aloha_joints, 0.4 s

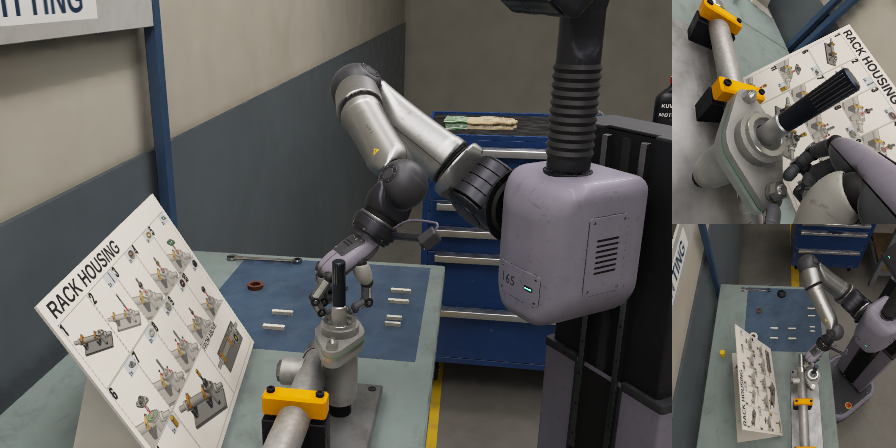R joints 140 43 58 141 -102 -70 99, 387 -57 136, 0 0 -100, 100 -4 0, 15, tips 14 20 90, 14 61 92, 5 36 62, -8 34 56. Torso joints 734. Base. Camera 782 760 572, -41 -86 -31, -90 43 -1
[2.450, 0.756, 1.008, 2.452, -1.779, -1.214, 1.720, 0.19, 0.014, 0.020, 0.090, 0.014, 0.061, 0.092, 0.005, 0.036, 0.062, -0.008, 0.034, 0.056, 0.734, 0.000, 0.000, 0.000]

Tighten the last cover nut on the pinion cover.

[2.448, 0.747, 1.011, 2.451, -1.774, -1.215, 1.729, 0.12, 0.014, 0.025, 0.090, 0.014, 0.059, 0.091, 0.005, 0.036, 0.062, -0.008, 0.034, 0.056, 0.734, 0.000, 0.000, 0.000]
